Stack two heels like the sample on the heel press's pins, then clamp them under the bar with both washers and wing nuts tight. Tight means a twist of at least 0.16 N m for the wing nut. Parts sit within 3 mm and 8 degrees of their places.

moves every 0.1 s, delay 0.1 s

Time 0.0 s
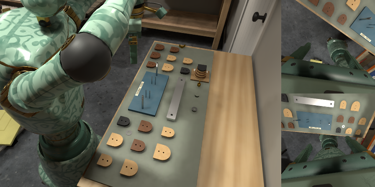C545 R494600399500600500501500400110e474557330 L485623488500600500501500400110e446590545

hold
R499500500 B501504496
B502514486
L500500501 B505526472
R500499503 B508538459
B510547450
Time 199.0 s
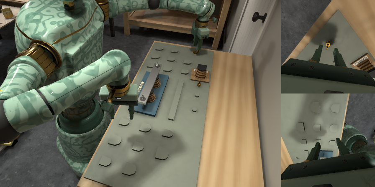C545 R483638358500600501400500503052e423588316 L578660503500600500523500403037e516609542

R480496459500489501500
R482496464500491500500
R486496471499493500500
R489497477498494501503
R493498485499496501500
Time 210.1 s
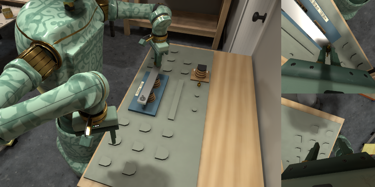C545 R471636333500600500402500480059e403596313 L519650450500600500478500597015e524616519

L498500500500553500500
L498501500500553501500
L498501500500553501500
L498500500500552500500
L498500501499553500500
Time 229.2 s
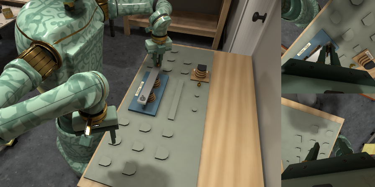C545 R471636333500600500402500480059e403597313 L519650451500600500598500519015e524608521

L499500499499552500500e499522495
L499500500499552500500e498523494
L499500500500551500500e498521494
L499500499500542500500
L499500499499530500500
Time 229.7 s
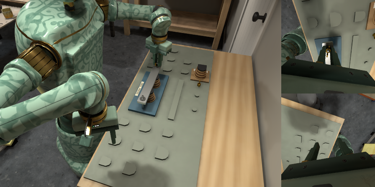C545 R471636333500600500402500480059e403596313 L520650450500600501573500432015e523618518

L498500499499516500500
hold
hold
L498500500500500501532
hold
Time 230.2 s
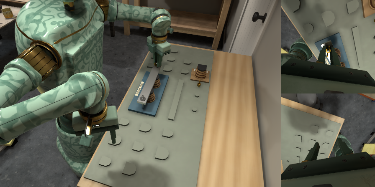C545 R471636333500600500402500480059e403596314 L520650450500600500558500418016e523621517

hold
hold
L500499500500498500500
L500499500500489500500
L500499500500477500500
L500499501500463500500
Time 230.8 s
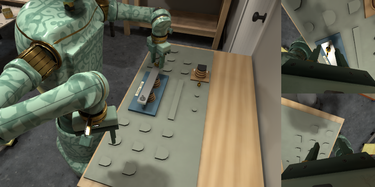C545 R471636333500600500402500480059e403596313 L519650450499600500563500422047e523621517

L500499501500453500500
L500499500500448500500
L499499500500447500500
L499499500500448500500e500484504
L500499501500448500500
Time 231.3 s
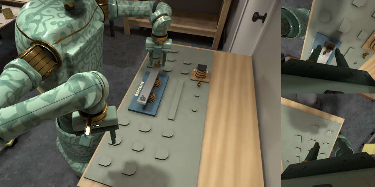C545 R471636333500600500402500480059e403596313 L519650450499600500600501495047e524611520

L500500501500447500500
L499500500500447500500
L499499500500448500500
L499498500500448500500
L499498500500448500500
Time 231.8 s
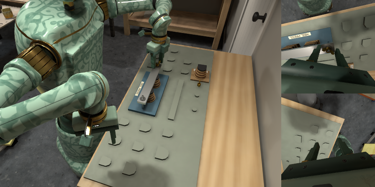C545 R471636333500600500402500480059e403596314 L519650450500600500560501580047e523602522

L500499500500447500500
L500499500500447500500
L499499501500449500500
L499499501500459500500
L500499501500470500500
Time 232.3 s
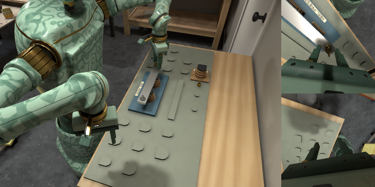C545 R471636333500600500402500480059e403596314 L518650450500600499467501594047e522591522

L500500500500484500500
L500500500500495500500
hold
L499499500500500501462
hold
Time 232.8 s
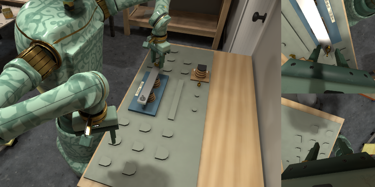C545 R471636333500600500402500480059e403596314 L518650450500600500442501582047e522589522

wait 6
L499500501
hold
hold
L499500501500512500500
L499500501500525500500
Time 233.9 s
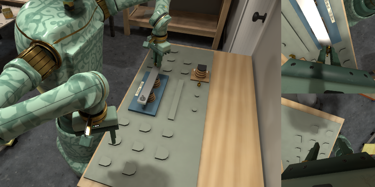C545 R471636333500600500402500480059e403596314 L518650450500600499442500581015e522589522

L499500501500539500500
L499500501500550499500
L499500500500555500500
L499500500500556500500
L499500500499556500500
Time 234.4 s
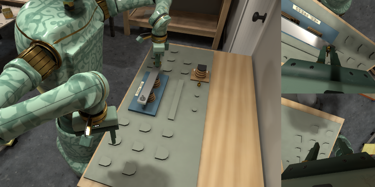C545 R471636333500600500402500480059e403596314 L518650450500600500512500599015e523596522

L499500500499556500500
L499500500500556500500
L499500500500556500500
L499500499499556500500e501524496
L499500499499556501500e500525495
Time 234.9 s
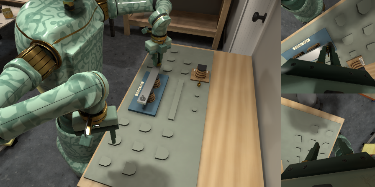C545 R471636333500600500402500480059e403596314 L519650451500600500592500540014e524606521

L498501499500556501500e499523495
L498501499500556500500e499522494
L498501499499556500500
L498501499499554501500
L497501499500545501500
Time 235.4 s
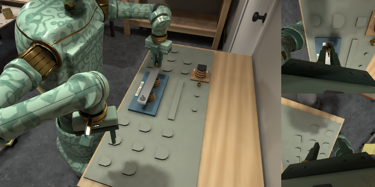C545 R471636333500600500402500480059e403597313 L520650450500600500581500441014e524617519

L497501499500532500500e497516494
L497501499499517501500
L497501500499506501500
hold
hold
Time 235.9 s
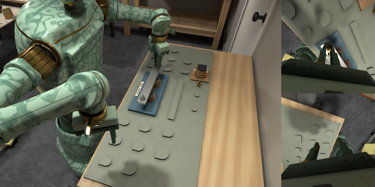C545 R471636333500600500402500480059e403596314 L520650450500600500543500410014e523623517

L499499500500500500500
hold
hold
hold
L499499500500500500500
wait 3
L499499500500500500533
hold
hold
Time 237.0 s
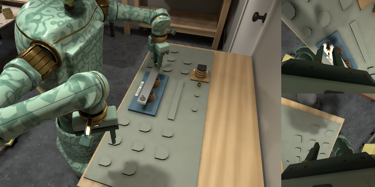C545 R471636333500600500402500480059e403596314 L520650450501600500542500409043e523623517

hold
L500500501500497500500
L499501501500487501500
L498501500500476501500
L499500500500463500500
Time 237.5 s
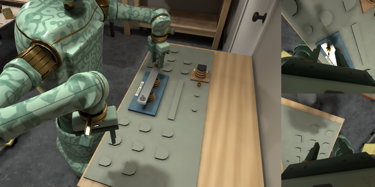C545 R471636333500600500402500480059e403596314 L519650450500600500554500416047e523623517

L500499500500453500500
L500499500500449500500e502484505
L500499500500448500500e501484505
L500499500500448500500e501483505
L499499501500448500500
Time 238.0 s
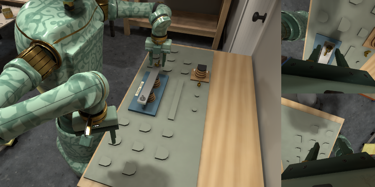C545 R471636333500600500402500480059e403596314 L519650450500600500599500488047e524614519

L499499500500448500500
L499499500500448500500
L500499500500448500500
L500499500500449500500
L500499500500449500500
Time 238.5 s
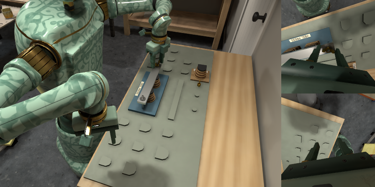C545 R471636333500600500402500480059e403596314 L519650450499600500566500575047e524604521

L499500500500448500500
L499499501500448500500
L499499501500448500500
L499499501500448500500
L500499500500451500500
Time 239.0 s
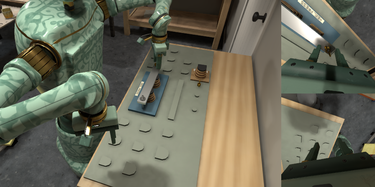C545 R471636333500600500402500480059e403596314 L518650450500600500475500597047e523594522

L500499500500460500500
L500499500500471500500
L499500501500485500500
hold
L500500500
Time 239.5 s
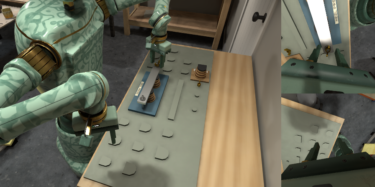C545 R471636333500600500402500480059e403596314 L518650450500600500429500570047e521588522

L500499500500501500461
hold
L499499500500500500500
hold
hold
hold
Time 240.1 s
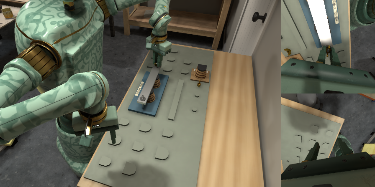C545 R471636333500600500402500480059e403596314 L518650450500600500429500570015e521587522

L499500501500512500500
L499500501500525500500
L499500501500539500500
L499500501500550500500
L499500501500555500500
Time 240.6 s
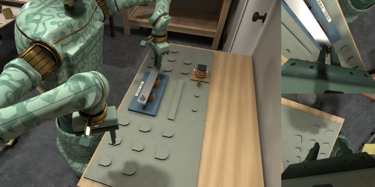C545 R471636333500600500402500480059e403596314 L518650450500600500465500594015e522591522

L499500500500556500500
L499500500500556500500
L499500500499556500500
L499500500499556500500e502524498
L499500500500556500500e501524497
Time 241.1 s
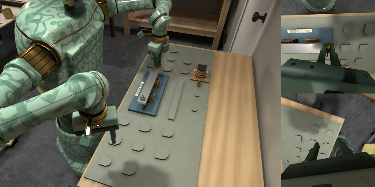C545 R471636333500600500402500480059e403596314 L519650450500600500554500584015e523601522

L499500500500556500500
L499500500499555500500
L499500500499555500500
L499500500500556500500
L499501499500556500500
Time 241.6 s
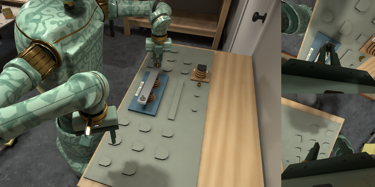C545 R471636333500600500402500480059e403596314 L519650450500600500599500486015e524612520

L499501499500554500500e499521493
L498500500500544501500e498519494
L498500500500532501500e498514496
L498500500500517500500e499507498
L498500500500506500500e500503499
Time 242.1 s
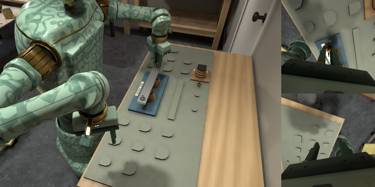C545 R471636333500600500402500480059e403596314 L520650450500600500559500420014e523621517

Le500501500
hold
L498500500500499500533
hold
hold
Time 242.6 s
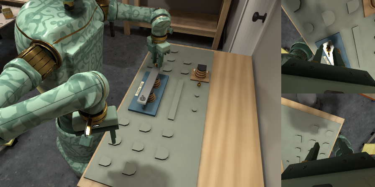C545 R471636333500600500402500480059e403596314 L519650450500600500558500418045e523622517

L500500500
L500500500500498501500
L500500500500489501500
L500499501500478500500
L499499501500464499500
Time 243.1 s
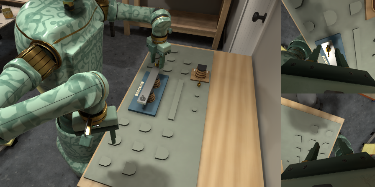C545 R471636333500600500402500480059e403596314 L519651450499600500567501425047e523621517

L499499500500454500500
L500499500500449500500
L500499500500448500500
L500499500500448500500
L500499501500448500500e500485505
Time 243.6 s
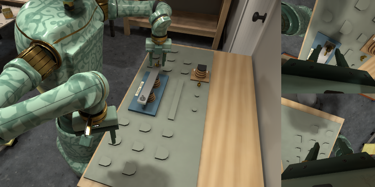C545 R471636333500600500402500480059e403596314 L519650450499600500600501503047e524612520

L499499501500448500500
L499500501500448499500
L500499500500448499500
L500499500500448500500
L500499500500448500500
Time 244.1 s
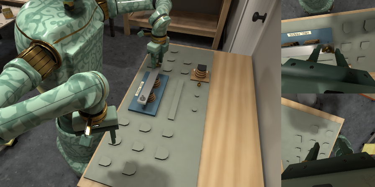C545 R471636333500600500402500480059e403596314 L518650450500600500553500585047e524602522

L499499501500448500500
L499499500500449500500
L500499500500449500500
L500499500500448500500
L500500500500450500500
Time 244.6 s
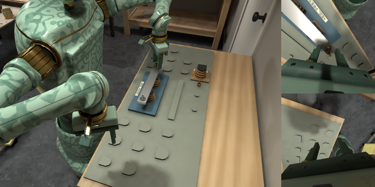C545 R471636333500600500402500480059e403596314 L518650450500600500461500592047e522592522

L499500500500459500500
L499499500500470500500
L500499500500484500500
hold
hold
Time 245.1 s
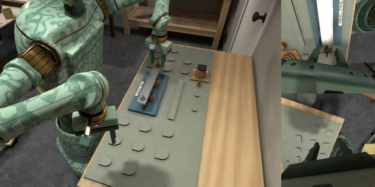C545 R471636333500600500402500480059e403596314 L518650449500600500418500557047e521586522

L499499501500500500461
hold
hold
L500500500
hold
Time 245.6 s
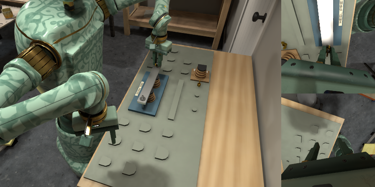C545 R471636333500600500402500480059e403596314 L518650450500600500418500557015e521586522

hold
L499500500500508500500
L499500500500516500500
L499500500500525500500
L499500500500531500500
L500500500500535500500
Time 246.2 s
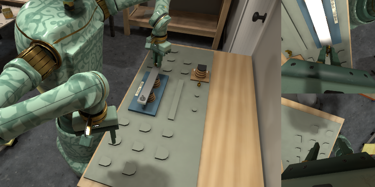C545 R471636333500600500402500480059e403596314 L518650450500600500436500577015e521588522

L500500500500535500500
L500500500499535500500
L500500500499535500500
L500500500500535500500
L500500500500535500500
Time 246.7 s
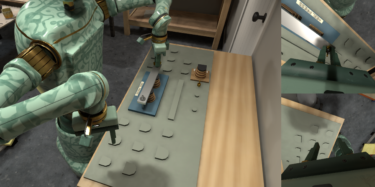C545 R471636333500600500402500480059e403596314 L518650450500600500496500600015e523595522

L500500500500535500500
L500500500500535500500
L500500500499535500500
L500500500499535500500
L500500500500535500500
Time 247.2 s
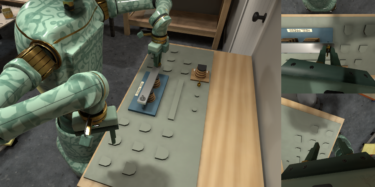C545 R471636333500600500402500480059e403596314 L519650450499600500558501582015e523601522

L499500500500535500500
L499500500499535500500
L499501500499535500500
L499501500500535500500e500517497
L500501500500535500500
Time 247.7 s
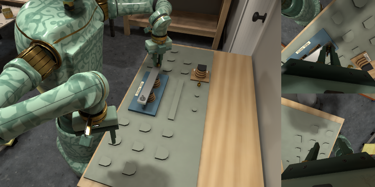C545 R471636333500600500402500480059e403596314 L519650450500600500596500530015e524607521

L499501500500535500500
L499501500499535500500
L499501500499535500500
L499501500500535500500
L499501500500535500500
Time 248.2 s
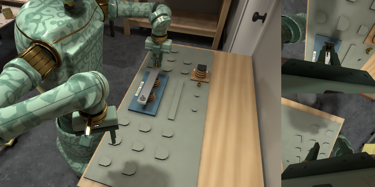C545 R471636333500600500402500480059e403596314 L519650450500600500594500465015e523615520

L499500500500534500500
L499500500500528500500
L499500500500520500500
L499500500500510500500
hold
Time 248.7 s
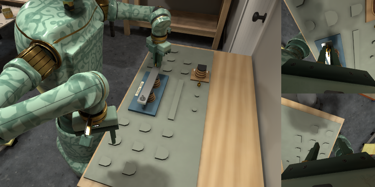C545 R471636333500600500402500480059e403596314 L519650450500600500566500425014e523620518

hold
L499500500500500500533
hold
hold
L500500500
